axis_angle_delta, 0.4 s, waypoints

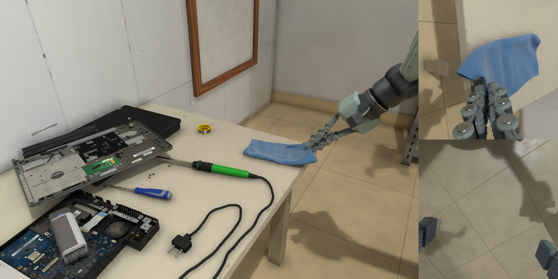R 548 90 189, 0 0 -100, 0 100 0, 116. L 461 547 46, 36 54 -76, 43 63 65, 3. Camera -154 906 465, 85 -12 -50, -17 -98 -5

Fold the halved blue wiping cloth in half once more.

left position: 1.2 2.2 2.0; rotation: -0.82 0.57 0.05 10.4; gripper: 0.0
